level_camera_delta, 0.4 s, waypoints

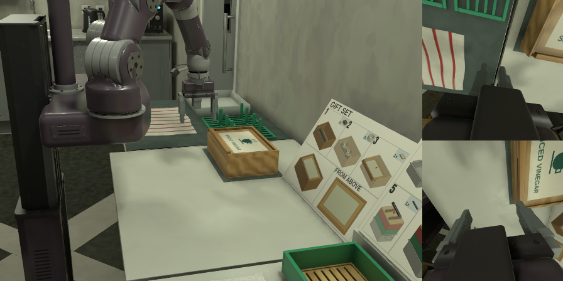R -32 443 1400, 1 100 0, 97 -1 25, 94. L -46 479 1682, 1 100 0, 25 0 -97, 25. Base. Camera 1486, 1 35 94, 100 -2 0

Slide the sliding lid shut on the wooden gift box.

done
